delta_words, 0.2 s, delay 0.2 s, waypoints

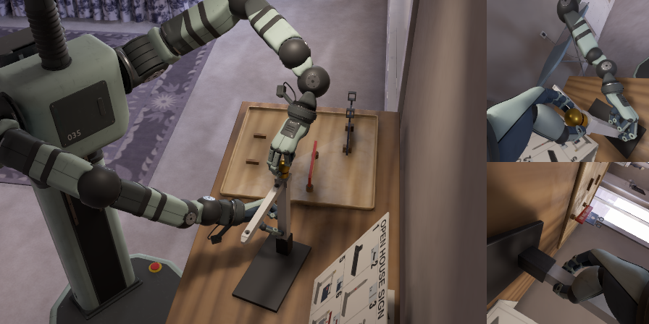R 42 1083 1015, 81 42 -41, 45 0 89, 19, tips 13 23 104, 20 54 106, 5 55 105, -9 36 47. L 44 873 1010, -1 100 0, 61 1 80, 35, tips 14 -15 105, 20 -63 105, 6 -63 105, -8 -34 49. Base. Camera 1918, -3 65 76, 100 5 0

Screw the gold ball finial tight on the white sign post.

R right 0 tipleft 1 close 14t501515496i499491497m500492497r500499500 L up 1 near 2 tipaway 1 ccw 51 open 4t499501500i500498500m500498500r500501505 B500500500
